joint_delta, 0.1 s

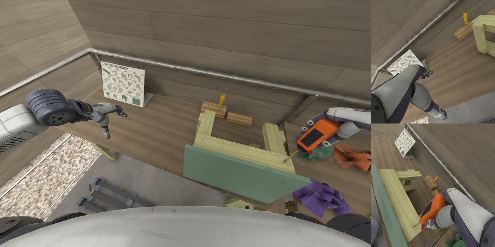R joints 123 116 -99 131 101 -78 6, 330 -395 436, -4 16 -99, 96 27 0, 37, tips 11 17 128, 22 69 128, -2 69 134, -10 43 56, -22 41 51. L joints 29 79 -28 133 63 -67 37, 443 293 348, 0 0 -100, -97 26 0, 96, tips 15 13 123, 21 -106 124, 4 -106 126, -12 -107 121, -28 -105 102. Torso joints 819. Base. Head 0 52. Camera 123 3 764, 62 0 -79, 0 -100 0

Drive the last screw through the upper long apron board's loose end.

R493512482503486516493485t503519498i499493499m502487497r500500500l500500500 L508489498499498486499500i500500500l500500500 T499 B500500500 E499500
